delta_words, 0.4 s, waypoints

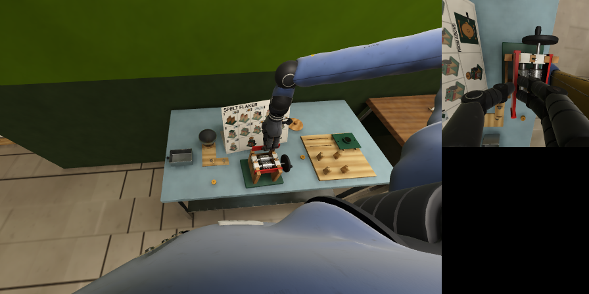R 229 686 456, 1 99 -11, 12 -11 -99, 1, tips 0 -12 176, 15 11 178, -15 12 178. Base. Camera 895, 0 84 54, 100 0 0

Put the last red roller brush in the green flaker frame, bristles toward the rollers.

R left 1 down 19 tipaway 0 close 1t500508497i500491496m500493497 B500500500
